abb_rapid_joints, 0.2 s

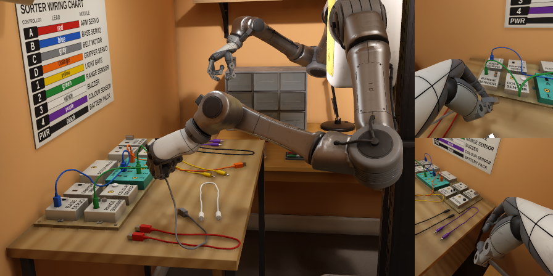R joints 5 54 7 130 75 -81 23, 498 -344 201, -12 32 -94, 94 34 0, 10, tips 17 32 122, 18 70 123, 6 47 80, -11 44 71. L joints -7 51 -5 126 27 -61 76, 537 422 113, 29 -41 -87, -83 -55 -2, 0, tips 17 -38 133, 17 -61 135, 7 -48 68, -11 -47 60. Torso joints 760. Base. Camera 205 1549 545, 18 -94 -28, -98 -18 -4
T_ROB_R: MoveAbsJ [5.4,54.5,7.2,130.4,74.5,-80.6,23.1], vmax, fine, tool0;
T_ROB_R: g_MoveTo 10.3;
T_ROB_R: Set_thumb [16.6,31.7,122.4];
T_ROB_R: Set_index [18.2,69.8,123.4];
T_ROB_R: Set_middle [6.5,46.5,79.8];
T_ROB_R: Set_ring [-10.9,43.9,71.0];
T_ROB_L: MoveAbsJ [-7.5,51.1,-4.8,125.8,27.2,-61.2,75.7], vmax, fine, tool0;
T_ROB_L: g_MoveTo 0.4;
T_ROB_L: Set_thumb [16.5,-38.0,133.5];
T_ROB_L: Set_index [17.4,-60.8,134.9];
T_ROB_L: Set_middle [7.4,-48.5,67.7];
T_ROB_L: Set_ring [-10.7,-46.7,60.4];
Set_torso [760.0];
Set_base [0.0,0.0,0.0];

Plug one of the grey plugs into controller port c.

T_ROB_R: MoveAbsJ [5.3,54.5,7.3,130.4,74.5,-80.5,23.0], vmax, fine, tool0;
T_ROB_R: g_MoveTo 10.4;
T_ROB_R: Set_thumb [16.7,32.3,121.6];
T_ROB_R: Set_index [17.9,68.7,122.8];
T_ROB_R: Set_middle [6.3,47.0,79.4];
T_ROB_R: Set_ring [-10.9,43.9,71.1];
T_ROB_L: MoveAbsJ [6.1,55.9,-15.5,127.3,27.4,-75.7,75.2], vmax, fine, tool0;
T_ROB_L: g_MoveTo 0.0;
T_ROB_L: Set_thumb [20.5,-75.0,114.5];
T_ROB_L: Set_index [25.4,-24.8,113.9];
T_ROB_L: Set_middle [7.3,-47.9,68.0];
T_ROB_L: Set_ring [-10.7,-46.0,60.7];
Set_base [-0.1,-0.2,0.0];
